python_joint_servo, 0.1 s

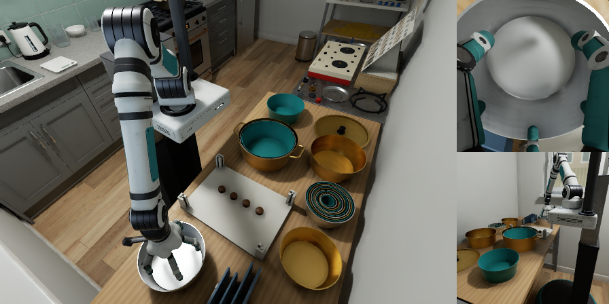R joints 50 37 108 0 36 -132, 387 -393 91, 0 0 -100, 16 99 0, 145, tips 0 -81 146, 77 -25 147, 47 65 147, -47 65 146, -76 -25 147. Torso joints 763. Base. Camera 706 -472 835, -43 52 -74, 79 61 -3
arm.servo_j([0.878, 0.643, 1.877, 0.007, 0.622, -2.298])
arm.gripper.move(0.145)
arm.move_thumb(0.000, -0.081, 0.146)
arm.move_index(0.077, -0.025, 0.147)
arm.move_middle(0.047, 0.065, 0.147)
arm.move_ring(-0.047, 0.065, 0.146)
arm.move_little(-0.076, -0.025, 0.147)
torso.move(0.763)
base.move(0.000, 0.000, 0.000)

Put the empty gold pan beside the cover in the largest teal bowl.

arm.servo_j([0.850, 0.536, 1.907, 0.007, 0.702, -2.269])
arm.gripper.move(0.153)
arm.move_thumb(0.000, -0.084, 0.146)
arm.move_index(0.080, -0.026, 0.146)
arm.move_middle(0.050, 0.069, 0.147)
arm.move_ring(-0.049, 0.068, 0.146)
arm.move_little(-0.081, -0.026, 0.147)
